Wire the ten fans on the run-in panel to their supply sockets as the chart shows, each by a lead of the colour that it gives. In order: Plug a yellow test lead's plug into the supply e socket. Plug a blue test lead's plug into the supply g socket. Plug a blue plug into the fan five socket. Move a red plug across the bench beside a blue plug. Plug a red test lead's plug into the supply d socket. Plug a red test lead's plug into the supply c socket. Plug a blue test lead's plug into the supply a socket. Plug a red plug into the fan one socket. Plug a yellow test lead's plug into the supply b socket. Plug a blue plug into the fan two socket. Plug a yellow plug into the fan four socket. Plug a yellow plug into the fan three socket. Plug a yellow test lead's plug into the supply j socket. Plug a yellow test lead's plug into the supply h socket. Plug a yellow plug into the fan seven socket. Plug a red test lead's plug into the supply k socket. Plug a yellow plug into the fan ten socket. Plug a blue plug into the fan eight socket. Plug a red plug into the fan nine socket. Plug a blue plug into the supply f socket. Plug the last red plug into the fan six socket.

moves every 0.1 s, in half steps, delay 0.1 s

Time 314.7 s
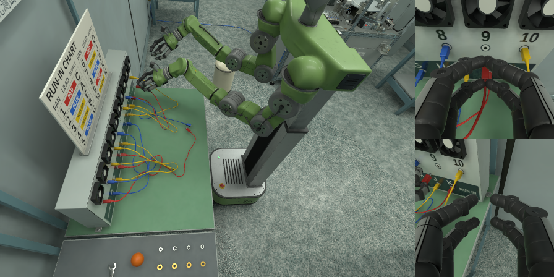C555 R444683511424556467460500592015t518484647i518515647m482516646r482484647e557669496 L432696461413548494493500600000t518504645i518495645m482493646r482509646e547674416

L503498499
hold
L492498498501500498500
L478498497501500492500
L468498496502500488500
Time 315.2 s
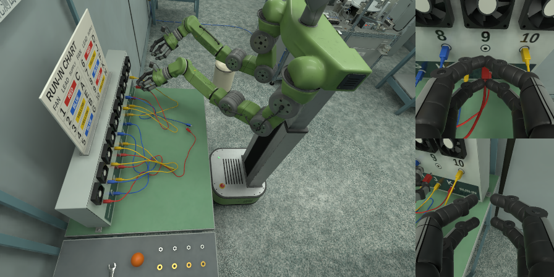C555 R444683511424556467460500592015t518484647i518515647m482516646r482484647e557669496 L431696461413550494493500600000t518504645i518495645m482493646r482509646e546673416

L466496495502500488500
L472498495501500490500
L483496494
L491498495
